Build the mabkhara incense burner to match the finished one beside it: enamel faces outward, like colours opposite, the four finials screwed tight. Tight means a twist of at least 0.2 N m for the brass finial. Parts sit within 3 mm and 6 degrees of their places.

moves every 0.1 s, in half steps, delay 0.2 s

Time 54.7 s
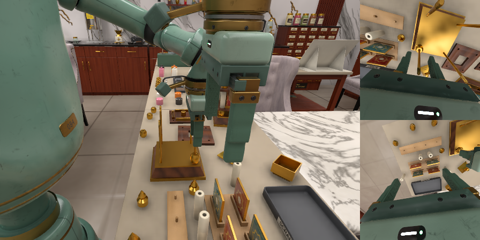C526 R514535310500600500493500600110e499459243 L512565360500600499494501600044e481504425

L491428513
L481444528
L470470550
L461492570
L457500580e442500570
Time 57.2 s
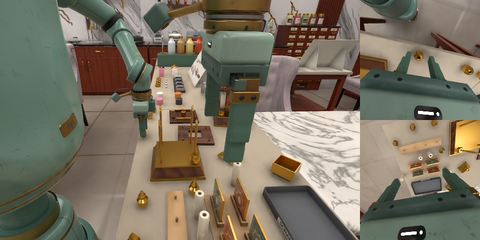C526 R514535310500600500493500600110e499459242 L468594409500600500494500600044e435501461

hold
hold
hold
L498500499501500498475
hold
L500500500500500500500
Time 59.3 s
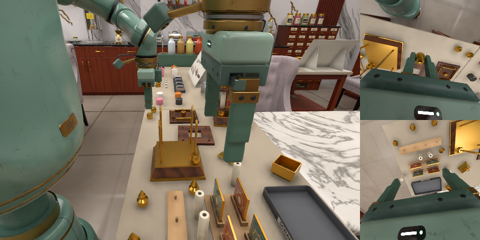C526 R514535310500600500493500600110e499459243 L477560403500600499493501600025e439491463

L533448453
L527464441
L521480432
L515490422
L514496413
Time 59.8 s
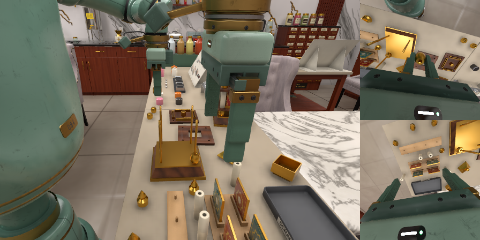C526 R514535310500600500493500600110e499459243 L486548389500600500493500600025e457491455

L512498412
L509498413
L505498420
L503502433
L502508449e528514454
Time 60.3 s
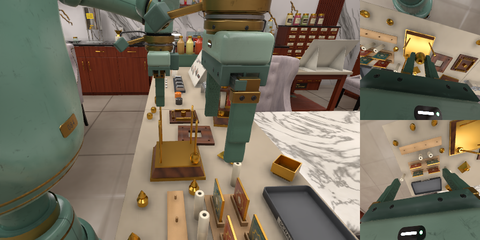C526 R514535310500600500493500600110e499459243 L489547365500600500493500600025e479493436

L501514472
L499516490
L498510499
hold
hold
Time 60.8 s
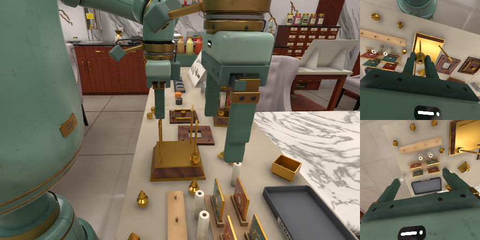C526 R514535310500600500493500600110e499459243 L489551358500600499493501600025e482496430

hold
hold
L498502499
L498504499
L498506499
L497506501
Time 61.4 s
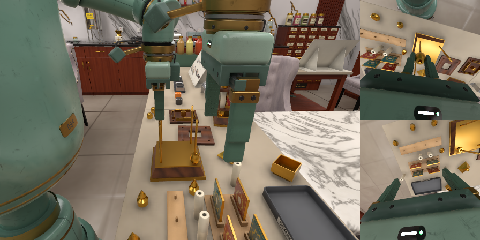C526 R514535310500600500493500600110e499459242 L489551358500600499493501600025e482497430

L497508501
L498508499
L500510500
L497512501
L497510501
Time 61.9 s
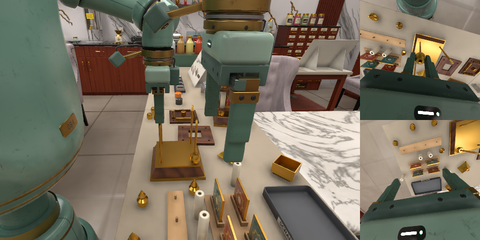C526 R514535310500600500493500600110e499459242 L489554358500600500493500600025e481498430

L497508501
L498510499
L498510499
L498510499
L498510499
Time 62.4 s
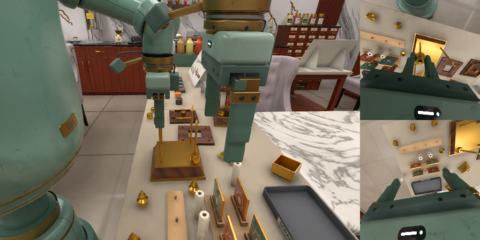C526 R514535310500600500493500600110e499459242 L489557358500600499493501600025e480501430

L498512499
L498510499
L498510499
L498510499
L498510499
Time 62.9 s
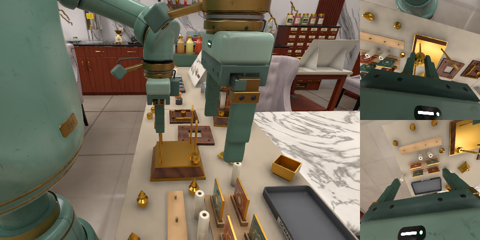C526 R514535310500600500493500600110e499459242 L489560358500600500493500600025e480503429

L498510499
L498510499
L498510499
L498510499
L498510499e492514497
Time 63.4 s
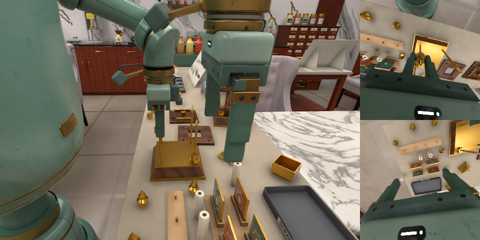C526 R514535310500600500493500600110e499459243 L489563358500600500493500600025e479505429

L498510499
L498510499
L498512499
L498512499
L497510498
